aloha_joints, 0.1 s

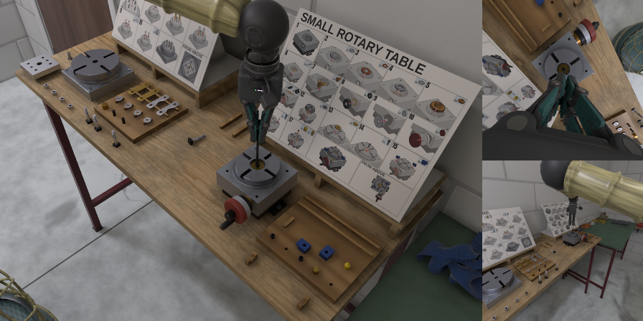R joints 110 -18 -73 95 -108 79 75, 724 -530 1048, 0 0 -100, -54 84 0, 4. Torso joints 655. Base. Camera 181 -946 1650, 53 45 -71, 65 -76 0
[1.917, -0.322, -1.278, 1.665, -1.891, 1.374, 1.306, 0.04, 0.655, 0.000, 0.000, 0.000]

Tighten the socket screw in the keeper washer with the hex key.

[1.941, -0.324, -1.251, 1.678, -1.911, 1.351, 1.004, 0.00, 0.654, 0.000, 0.000, 0.000]
